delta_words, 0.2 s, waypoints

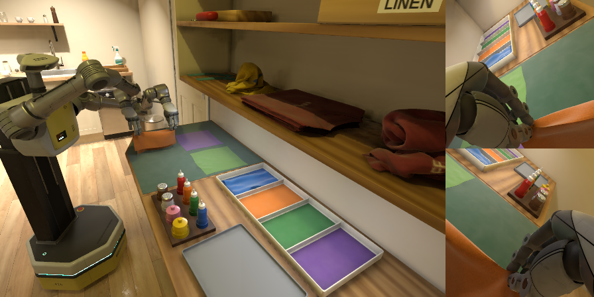R -472 561 1256, 7 99 -11, 55 -13 -83, 0, tips 18 47 133, 25 60 135, 7 57 134, -12 46 60. L -291 561 1341, 8 99 -10, -61 13 78, 0, tips 18 -47 133, 26 -59 135, 6 -56 134, -11 -46 60. Base. Camera 699, 1 46 89, 100 -2 0

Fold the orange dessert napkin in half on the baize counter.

R right 14 up 9 near 28 tipnear 2 ccw 1 tipright 1t501512495i499494498m499494497r500500500 L right 13 up 9 near 27 tipnear 1 tipright 1t501489495i498507497m500505497r500500500 B500500500
